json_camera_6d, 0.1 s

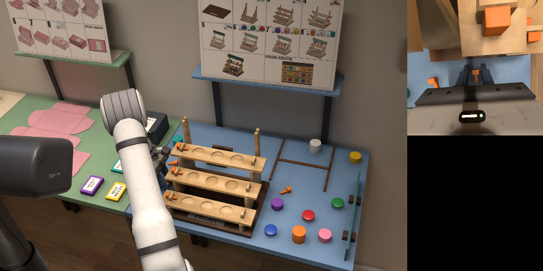R -120 164 1459, 45 75 48, -35 65 -68, 27. Base. Camera 1090, -11 -75 -66
{"arm": {"position": [-0.120, 0.164, 1.459], "rotation": [0.822, -0.135, -0.553, -0.350, 0.646, -0.678], "gripper": 0.027}, "base": [0.000, 0.000, 0.000]}

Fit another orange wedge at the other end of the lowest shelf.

{"arm": {"position": [-0.120, 0.167, 1.461], "rotation": [0.823, -0.135, -0.552, -0.349, 0.647, -0.678], "gripper": 0.027}, "base": [0.000, 0.000, 0.000]}
